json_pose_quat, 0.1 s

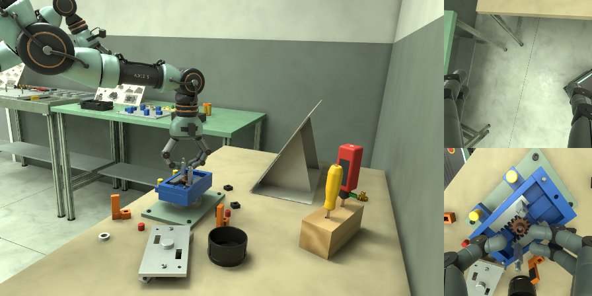R 581 -204 115, 0 0 -100, 100 -3 0, 25, tips 0 -22 129, 12 20 130, -12 21 130. L 461 260 340, 47 0 -88, -62 -71 -33, 126, tips 0 75 145, 12 -74 147, -12 -74 147. Base. Camera 253 -966 418, 48 83 -28, 87 -49 5
{"right": {"position": [0.581, -0.204, 0.115], "rotation": [0.000, -0.718, -0.696, 0.000], "gripper": 0.025, "thumb": [0.000, -0.022, 0.129], "index": [0.012, 0.020, 0.130], "middle": [-0.012, 0.021, 0.130]}, "left": {"position": [0.461, 0.260, 0.340], "rotation": [0.092, -0.897, 0.369, -0.224], "gripper": 0.126, "thumb": [0.000, 0.075, 0.145], "index": [0.012, -0.074, 0.147], "middle": [-0.012, -0.074, 0.147]}, "base": [0.000, 0.000, 0.000]}

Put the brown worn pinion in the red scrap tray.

{"right": {"position": [0.581, -0.205, 0.111], "rotation": [0.000, -0.718, -0.696, -0.001], "gripper": 0.026, "middle": [-0.012, 0.020, 0.130]}, "left": {"position": [0.462, 0.260, 0.340]}}
